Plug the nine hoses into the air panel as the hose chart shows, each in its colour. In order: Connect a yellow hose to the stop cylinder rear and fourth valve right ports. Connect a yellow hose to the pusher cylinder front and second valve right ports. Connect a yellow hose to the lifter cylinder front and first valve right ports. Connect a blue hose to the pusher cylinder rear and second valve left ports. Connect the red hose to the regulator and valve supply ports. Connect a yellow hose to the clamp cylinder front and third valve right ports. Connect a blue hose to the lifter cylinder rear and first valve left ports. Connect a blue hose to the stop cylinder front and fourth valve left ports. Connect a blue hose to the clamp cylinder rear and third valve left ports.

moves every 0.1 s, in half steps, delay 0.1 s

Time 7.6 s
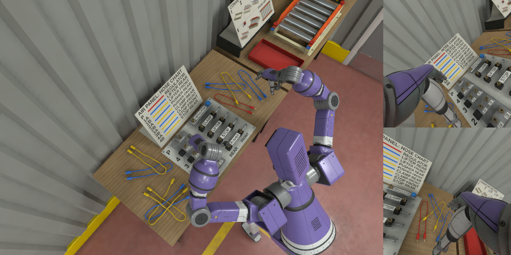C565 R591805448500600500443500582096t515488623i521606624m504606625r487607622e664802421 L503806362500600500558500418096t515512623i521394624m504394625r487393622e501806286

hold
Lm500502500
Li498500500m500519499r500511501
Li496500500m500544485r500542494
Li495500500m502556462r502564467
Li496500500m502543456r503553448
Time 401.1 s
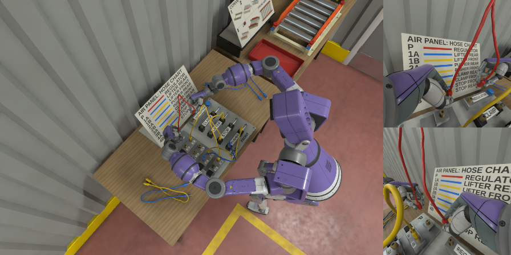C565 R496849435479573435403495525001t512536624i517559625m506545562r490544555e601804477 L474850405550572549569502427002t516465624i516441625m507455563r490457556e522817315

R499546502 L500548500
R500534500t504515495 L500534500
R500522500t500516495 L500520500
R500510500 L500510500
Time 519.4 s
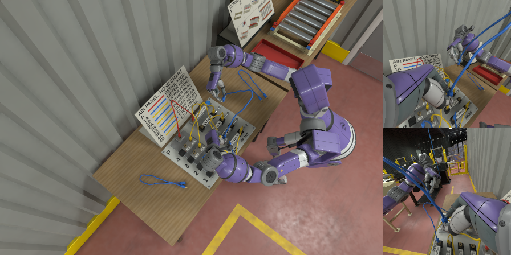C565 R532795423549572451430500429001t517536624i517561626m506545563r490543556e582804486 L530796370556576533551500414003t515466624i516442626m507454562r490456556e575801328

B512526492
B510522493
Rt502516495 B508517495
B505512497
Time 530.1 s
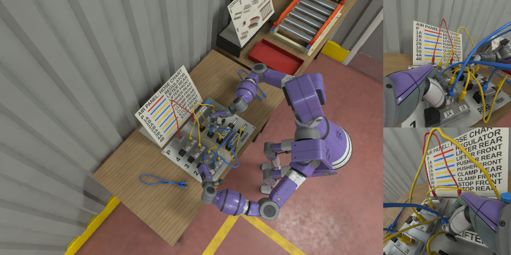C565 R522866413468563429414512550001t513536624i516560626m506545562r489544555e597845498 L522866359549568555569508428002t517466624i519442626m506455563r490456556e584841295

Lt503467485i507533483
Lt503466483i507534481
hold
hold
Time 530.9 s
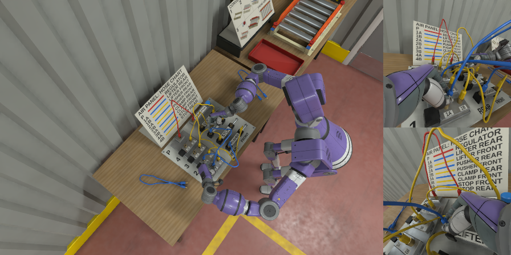C565 R522866413468563429414512550001t514536625i516560626m506545562r490543555e597845498 L522866359549567555569508428001t516465624i516442626m506455563r490456556e584841295

L500512500
Lt502471487i506531484
hold
hold
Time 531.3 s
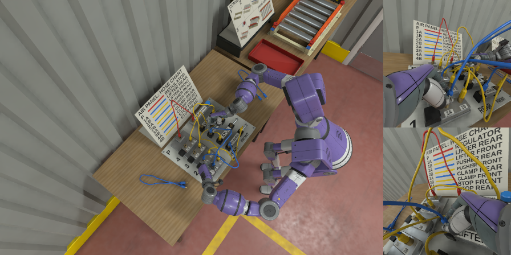C565 R522867413468563429414512549001t514536624i517559626m506545562r490543556e598846498 L522867359549567555569508428001t516465624i516442626m506455563r490456556e584841295

Lt502472487
Li506531485
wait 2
R501504498t504528488i504472487m500500501 L500502500t501484494i503518493
R501500498t503516494i502483493m500501503r500499503 L500498500t500499500i500502500
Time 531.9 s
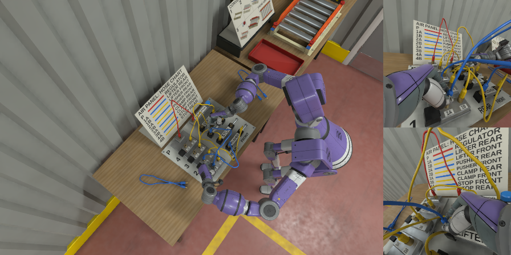C565 R522867413468563429414512550001t514536624i517559626m506545562r490543556e598846498 L522867359549567555569508428001t516465624i516442626m506455563r490456556e584841295

Rt501500499i499498498m500499510r501498508 Lt500501500i500499500
R500498500t501493500i498505500m500499507r500499507 L500496500t500501500i500499500
R500498500t502492500i499505500r500499506 Lt500502499i500499499
R500494500t501492500i499505500m500500502r500499504 L500492500i499498499
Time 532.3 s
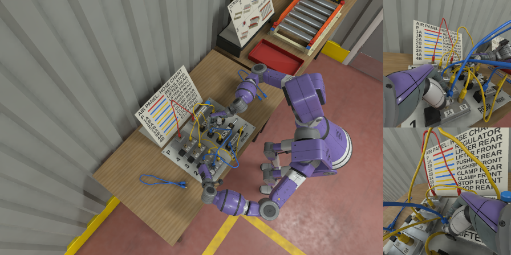C565 R522867413468563429414512550003t514534624i516561625m506544570r490541563e598846498 L522867359549567555569508428005t516467624i516440627m506455563r490456556e584841295

R501486498503500508500t501494500i500502500m500500502 L502484501497500496500t500506500i499493499m500500502r500502503
R502476496505500513500t500495500m500500502r500500501 L502476501494500495500i499494499m500500504r500501505
R503474495506502514500m500500502 L502474501493500492500t500503501i500497500m500501504r500501505
R502474496506502514500m500500502 L502476501493500492500t499499501m500501507r500501506
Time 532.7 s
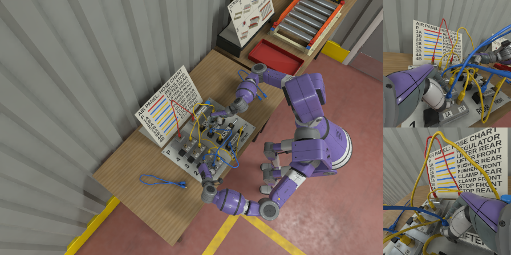C565 R522864413465563431413507550011t516528624i515565626m506544572r490540566e598846498 L522864359551568554569505428012t516472624i515435626m506455565r490458558e584839295

R502484496505500509500 L502486501m500500505
L502494501498500499500r500502504
Rt500497502 Lm500500502
Rt499497502 Lm500500502r500501502
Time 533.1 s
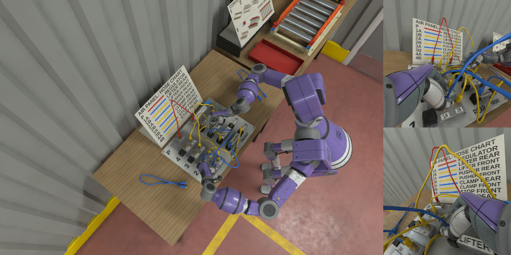C565 R522860413461563433414500550011t516528624i515565626m506544574r490540566e597845498 L522860359553568551570500428011t515471625i515434626m506456571r490459564e583837295

Lm500500502r500500501
R500500500t500501500i500497500 Lt500496500i500504500m500500502
Rt500507500i500494500 Lt500494500i500507500m500500502
hold
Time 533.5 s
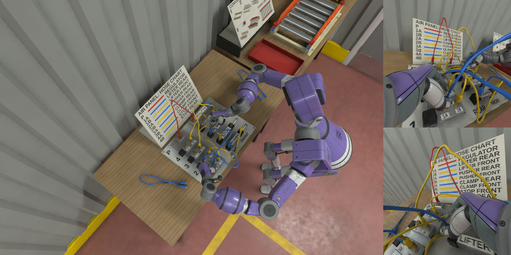C565 R522861413461563433414500550011t515528625i515565626m506544574r490540566e597845498 L522860359553568551570500428010t515470625i515435626m506456573r490460566e583837295

Rt500505500i500494500 Lt500494500i501507500
Rt500505500i501494500 Lt500495500i501507500
Rt500505500i501494500 Lt500495500i501507500
Ri501494500 Lt500494500i501508499
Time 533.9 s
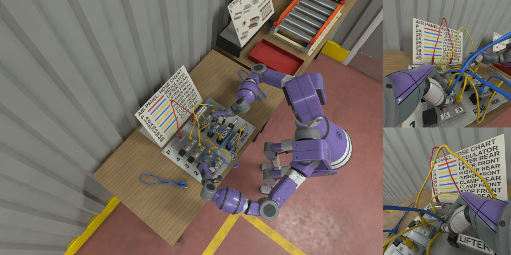C565 R522860413461563433413500550000t515537625i516558626m506544574r490540566e597845498 L523860359553568551570500428000t515463625i516443626m506456574r490460566e583837295

Rt500506500i501493499 Lt500493500i501509498
Rt500508499i501492498 Lt500491499i501505499
Rt500509499i501496499 Lt501490497i502511497m500500499
Rt500509497i501489497 Lt502479491i504522491m500500497r500500497
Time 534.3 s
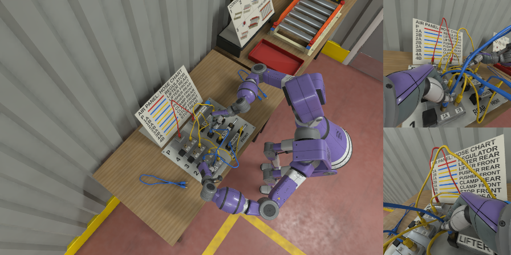C565 R522860413461563433414500550000t515538626i516555627m506544574r490540566e597845498 L522860359553568551570500428000t515461626i516445627m506456574r490460566e583837295

Rt502519492i504478492m500500497r500500498 Lt503470486i506533485
Rt503529486i506467485r500500497 Lt503468485i506534483m500500497r500500497
Rt504533484i507466483m500500497 Lm500500497r500500497
Rm500500497r500500497 Lm500500497r500500497
